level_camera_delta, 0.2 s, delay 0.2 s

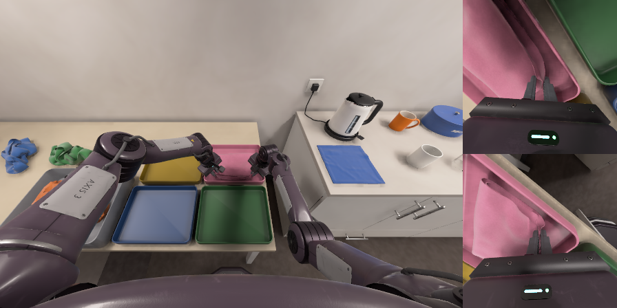R 117 730 476, -19 97 15, 62 23 -75, 4. L -86 731 480, 16 97 16, -67 23 -71, 14. Base. Head 0 50. Camera 758, 0 77 64, 100 0 0

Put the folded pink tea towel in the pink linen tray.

R501504499500501500506 L501500500500500500505 B500500500
